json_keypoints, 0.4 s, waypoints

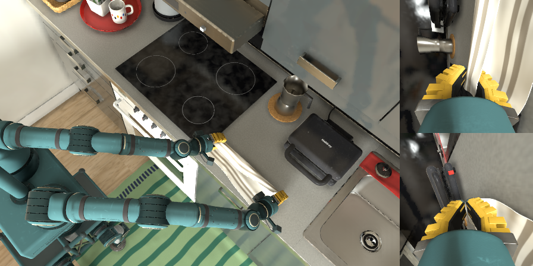R 681 -690 949, 90 -16 -39, -39 7 -92, 0. L 691 -371 950, 87 -31 -38, -36 13 -93, 0. Camera 170 -710 2226, 34 30 -89, 71 -71 3
{"right": {"points": [572.6, -671.2, 996.0, 685.2, -691.1, 958.0, 677.3, -689.6, 939.2]}, "left": {"points": [586.6, -333.0, 995.7, 687.5, -369.4, 940.8, 694.7, -372.0, 959.6]}}

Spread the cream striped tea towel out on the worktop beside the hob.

{"right": {"points": [572.6, -671.0, 995.8, 685.1, -690.8, 957.6, 677.3, -689.4, 939.2]}, "left": {"points": [586.7, -333.0, 995.7, 687.6, -369.3, 940.9, 694.8, -371.9, 959.5]}}
